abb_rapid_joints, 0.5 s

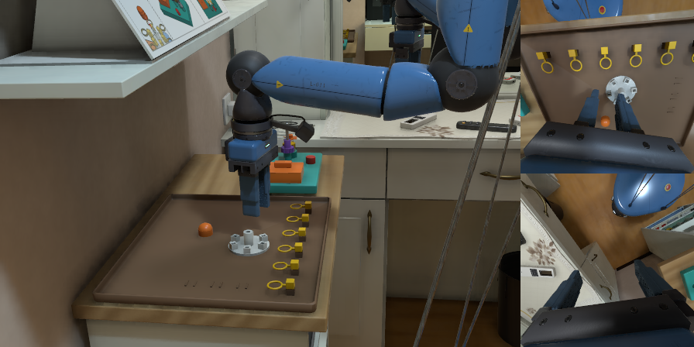R joints 35 -6 118 0 -112 -35, 334 -391 157, 0 0 -100, 0 100 0, 94. L joints 10 -5 102 0 -96 -6, 398 273 70, 0 -1 -100, -8 100 -1, 31. Torso joints 845. Base. Camera -92 1110 481, 47 -81 -34, -87 -48 -5
T_ROB_R: MoveAbsJ [34.6,-5.8,118.0,0.0,-112.2,-34.6], vmax, fine, tool0;
T_ROB_R: g_MoveTo 94.0;
T_ROB_L: MoveAbsJ [10.5,-5.3,101.7,0.4,-96.2,-5.6], vmax, fine, tool0;
T_ROB_L: g_MoveTo 31.3;
Set_torso [845.0];
Set_base [0.0,0.0,0.0];

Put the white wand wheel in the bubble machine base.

T_ROB_L: MoveAbsJ [15.5,-4.2,97.8,0.0,-93.4,-10.7], vmax, fine, tool0;
Set_base [0.1,0.0,0.0];
